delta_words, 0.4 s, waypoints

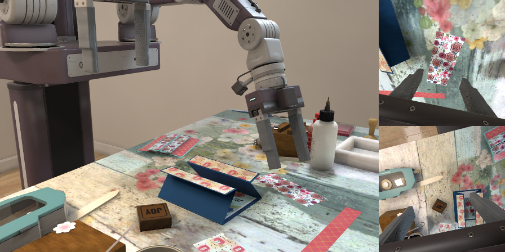R -120 58 610, 0 100 0, 56 0 83, 110. L 200 254 665, 22 91 -35, 85 0 53, 74. Camera 315, 0 27 96, 100 0 0

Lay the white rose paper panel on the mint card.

R right 0 L right 5 down 28 near 13 tipnear 1 cw 1 tipright 1
